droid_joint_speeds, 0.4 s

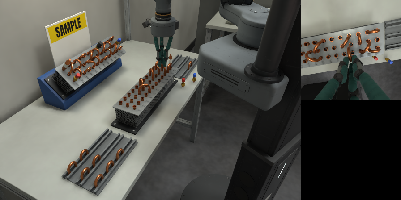R joints 23 -52 37 136 -3 8 151, 434 66 173, 0 0 -100, 84 -55 0, 12. Torso joints 871. Base. Camera -292 692 678, 64 -49 -60, -61 -79 0

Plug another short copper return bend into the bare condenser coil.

[0.24, -0.27, 0.21, -0.14, 0.14, -0.09, -0.02, 1.00, -0.002, 0.000, 0.000, 0.000]
